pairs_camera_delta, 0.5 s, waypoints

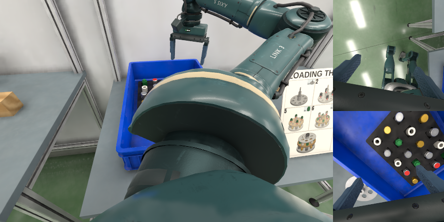R 81 -206 577, 0 73 68, -92 -27 30, 110. L -376 180 -99, 0 74 67, 31 -64 71, 110. Base. Head -72 42. Camera 474, 0 -74 -67

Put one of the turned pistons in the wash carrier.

R: position x=+0 y=+24 z=+22 rotation rx=+0.0 ry=+14.7 rz=+13.6 grip=-45 | base forward=+0 left=+0 turn_left=+0.0 | head pan=+0.1 tilt=+0.0
